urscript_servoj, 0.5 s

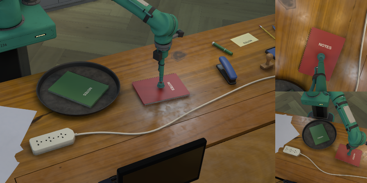R joints -37 66 2 46 -19 77 86, 651 467 24, -1 5 -100, 95 31 0, 40. Torso joints 530. Camera 1750 -346 1148, -64 41 -65, 51 86 4
servoj([-0.6503, 1.1473, 0.0431, 0.7961, -0.3283, 1.3384, 1.5047])
rq_move(0)
set_torso([0.530])

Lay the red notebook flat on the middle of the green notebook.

servoj([-0.6669, 1.2114, 0.0265, 0.7393, -0.3858, 1.3759, 1.5264])
rq_move(255)
